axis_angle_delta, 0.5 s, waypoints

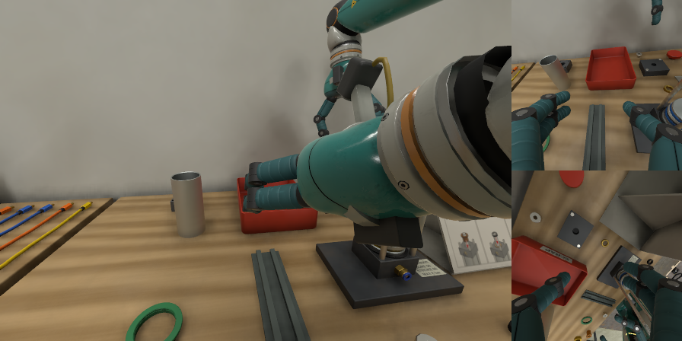R 581 -264 185, -24 0 -97, -79 -58 19, 75, tips 0 -46 145, 12 45 146, -12 45 146. L 400 -92 140, 83 10 -54, 1 -98 -17, 74, tips 0 46 146, 12 -45 147, -12 -45 147. Base. Head -9 17. Camera 201 -14 240, 94 -14 -30, -15 -99 0

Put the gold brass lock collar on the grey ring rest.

right position: -1.3 -1.8 -4.0; rotation: -0.04 0.11 0.99 31.4; gripper: 7.5; thumb: 0.0 0.0 0.0; index: 0.0 0.0 0.0; middle: 0.0 0.0 0.0
left position: 0.0 0.0 0.0; rotation: 0.54 -0.82 -0.20 0.2; gripper: 7.5; thumb: 0.0 0.0 0.0; index: 0.0 0.0 0.0; middle: 0.0 0.0 0.0
base: -0.1 -0.1 0.0
head: -1.0 0.1
